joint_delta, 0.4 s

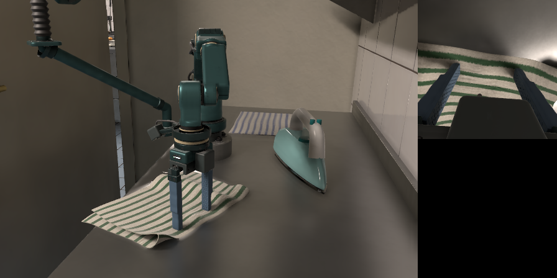R joints 31 54 66 0 60 -52, 304 -226 14, 0 0 -100, 36 -93 0, 79. Camera 867 -557 379, -80 52 -31, 55 84 0

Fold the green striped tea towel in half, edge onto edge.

R516466576501458328500
